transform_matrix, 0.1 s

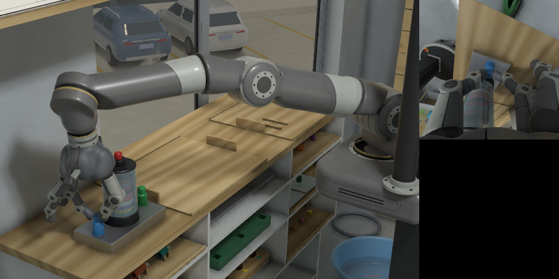R 448 620 85, 2 -15 -99, 95 33 -3, 10, tips 0 -16 175, 30 95 176, 0 16 178, -30 94 176. Base. Camera -487 1555 812, 52 -76 -39, -82 -57 1
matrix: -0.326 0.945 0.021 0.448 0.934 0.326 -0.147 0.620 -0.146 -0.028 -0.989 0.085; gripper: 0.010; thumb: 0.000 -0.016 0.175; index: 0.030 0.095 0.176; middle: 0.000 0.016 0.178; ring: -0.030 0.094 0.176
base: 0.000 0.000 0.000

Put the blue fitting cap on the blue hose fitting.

matrix: -0.326 0.945 0.023 0.447 0.934 0.326 -0.146 0.620 -0.146 -0.026 -0.989 0.088; gripper: 0.000; thumb: 0.000 -0.004 0.170; middle: 0.000 -0.007 0.167; ring: -0.030 0.095 0.176
